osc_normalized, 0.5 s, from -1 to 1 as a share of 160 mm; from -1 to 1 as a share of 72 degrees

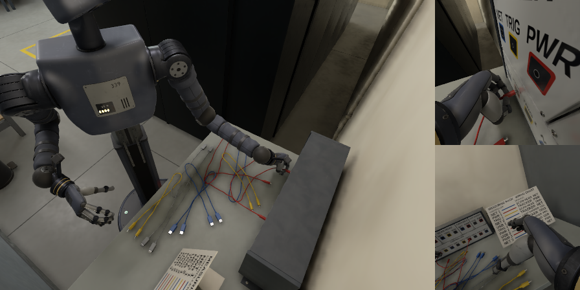R 311 -116 243, 22 86 -46, 97 -14 20, 96, tips 15 -12 123, 21 106 124, 4 106 125, -13 107 122, -28 104 102. L 383 611 47, 42 24 -88, 50 -87 0, 0, tips 14 -37 105, 18 -57 109, 7 -45 62, -10 -43 55, -22 -42 51. Base. Camera 777 26 979, -56 30 -77, 44 90 3

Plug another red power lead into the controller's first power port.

[0.003, 0.003, 0.001, 0.000, 0.000, 0.000, -1.00, 0.000, 0.000, 0.000, 0.000, 0.000, 0.000, 0.000, 0.000, 0.000, 0.000, 0.000, 0.000, 0.000, 0.000, 0.000, 0.037, 0.024, 0.003, 0.000, 0.000, 0.000, 1.00, 0.000, 0.000, 0.000, 0.000, 0.000, 0.000, 0.000, 0.000, 0.000, 0.000, 0.000, 0.000, 0.000, 0.000, 0.000, -0.001, 0.000, 0.001]
